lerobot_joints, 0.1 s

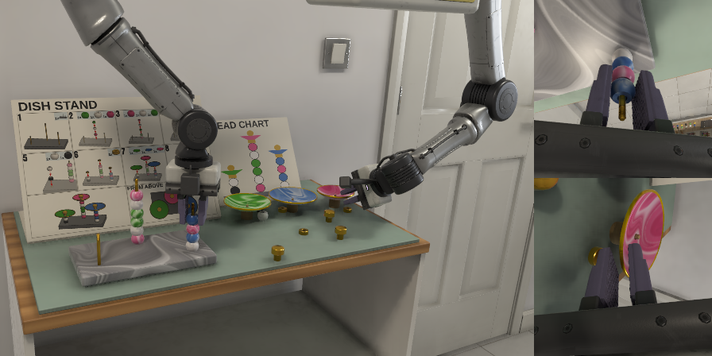R joints 1 26 -98 94 -62 -75 18, 144 -59 874, 82 16 -55, 55 9 83, 14. L joints 16 76 -110 119 -5 -43 69, 33 394 921, 0 0 -100, -50 -87 0, 24. Torso joints 775. Base. Camera -898 745 1304, 84 -46 -29, -46 -88 5
{"right_j1.pos": 1.0, "right_j2.pos": 26.2, "right_j3.pos": -97.6, "right_j4.pos": 93.7, "right_j5.pos": -61.7, "right_j6.pos": -75.4, "right_j7.pos": 18.3, "right_grip.pos": 15, "left_j1.pos": 15.8, "left_j2.pos": 75.7, "left_j3.pos": -109.6, "left_j4.pos": 118.9, "left_j5.pos": -5.2, "left_j6.pos": -42.6, "left_j7.pos": 68.9, "left_grip.pos": 25, "t1.pos": 775.1, "forward.pos": 0.0, "left.pos": 0.0, "turn_left.pos": 0.0}

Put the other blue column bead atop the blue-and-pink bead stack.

{"right_j1.pos": -0.5, "right_j2.pos": 27.8, "right_j3.pos": -98.0, "right_j4.pos": 98.7, "right_j5.pos": -62.8, "right_j6.pos": -77.9, "right_j7.pos": 15.5, "right_grip.pos": 15, "left_j1.pos": 15.7, "left_j2.pos": 75.8, "left_j3.pos": -109.7, "left_j4.pos": 118.9, "left_j5.pos": -5.3, "left_j6.pos": -42.6, "left_j7.pos": 68.9, "left_grip.pos": 1, "t1.pos": 775.2, "forward.pos": 0.0, "left.pos": -0.2, "turn_left.pos": 0.0}
